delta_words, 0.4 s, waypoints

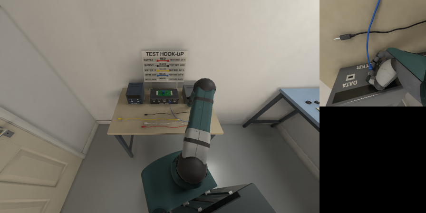R 349 794 739, 60 37 71, -51 86 -1, 1, tips 18 34 106, 22 55 108, 7 45 63. Base. Head -20 50. Camera 840, 0 76 65, 100 0 0

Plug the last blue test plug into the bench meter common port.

R right 1 near 2 tipaway 0 open 12t499492500i496512499m500498505 B500500500
